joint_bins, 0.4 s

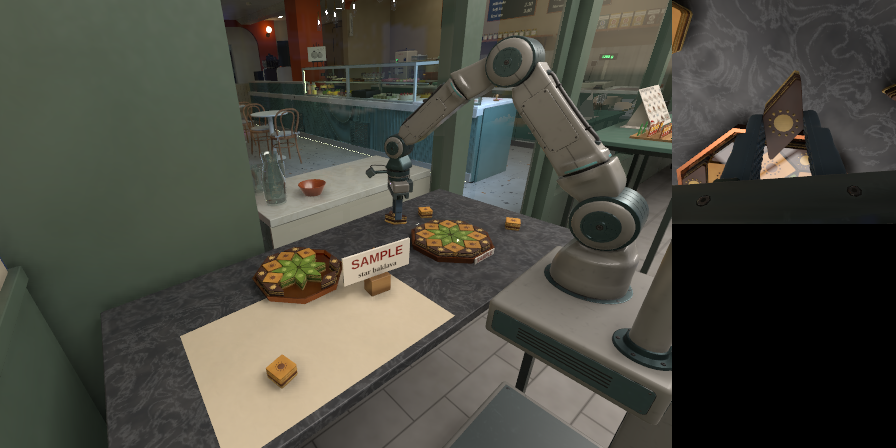R joints -4 33 5 100 -4 47 -42, 574 74 961, 0 0 -100, 81 -59 0, 30. Torso joints 545. Base. Camera -89 812 1415, 72 -53 -44, -61 -79 -6

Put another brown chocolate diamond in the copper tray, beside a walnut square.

95 149 126 90 128 144 173 60 128 128 128 128
